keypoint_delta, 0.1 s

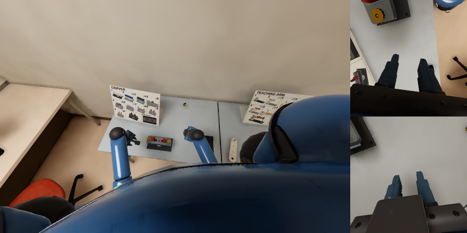R 87 822 329, -17 88 43, 34 -36 87, 31. L -300 797 256, 0 99 14, -53 12 -84, 38. Base. Head -16 60. Camera 948, 0 87 50, 100 0 0

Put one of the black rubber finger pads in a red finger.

R500500500 L471507466462492530478494518 B500500500
